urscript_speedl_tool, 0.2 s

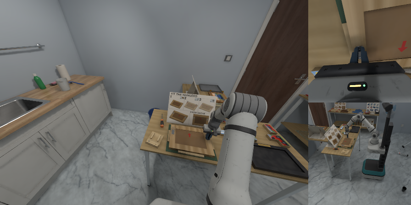R 430 690 529, 0 100 0, -97 0 25, 8. Base. Camera 1531, 0 55 83, 100 0 0

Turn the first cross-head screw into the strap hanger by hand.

speedl(in_tool([0.000, 0.000, 0.000, 0.00, 0.01, 1.49]), a=5)
rq_move(242)
set_base([0.000, 0.000, 0.00])
